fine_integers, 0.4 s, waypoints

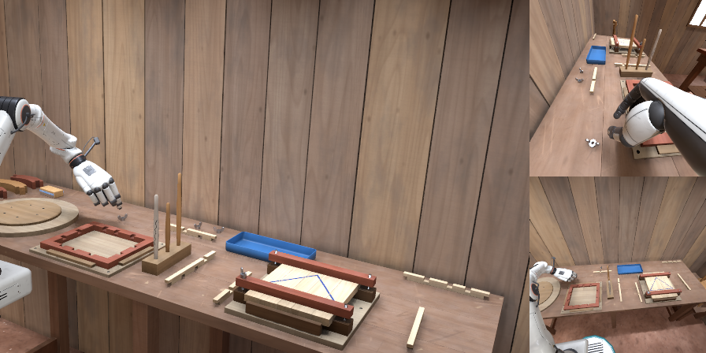R 744 56 92, 41 -20 -89, -41 -91 1, 9, tips 21 45 177, 22 88 178, 9 62 106, -14 57 93, -30 56 84. Base. Camera -863 -1255 790, 88 38 -27, 41 -91 6
74408,5623,9172,28794,-6194,6997,861,2132,4496,17689,2223,8786,17847,870,6188,10587,-1376,5707,9342,-3037,5581,8447,0,0,0

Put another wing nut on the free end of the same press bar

77918,9074,6769,28875,-6087,7154,853,2122,4549,17696,2197,8766,17759,834,6218,10556,-1377,5705,9345,-3011,5583,8460,5,6,0
